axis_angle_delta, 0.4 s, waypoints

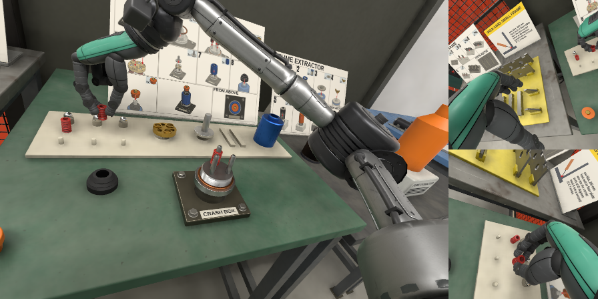R 641 -159 72, 0 0 -100, 68 74 0, 7, tips 15 34 124, 24 55 126, 7 57 125, -10 41 61, -21 40 55. L 469 84 285, 0 0 -100, -100 0 0, 96, tips 15 12 123, 21 -106 124, 4 -106 125, -13 -107 122, -28 -104 102. Base. Head -42 14. Camera 256 -62 265, 56 -65 -52, -61 -74 27

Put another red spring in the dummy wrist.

right position: -4.1 -2.3 3.8; rotation: 0.06 0.01 -1.00 0.5; gripper: 0.0; thumb: 0.2 0.6 -0.2; index: 0.0 -0.2 -0.1; middle: 0.0 -0.1 0.0; ring: 0.0 0.0 0.0; little: 0.0 0.0 -0.1
left position: 0.0 0.0 0.0
base: 0.0 0.0 0.0
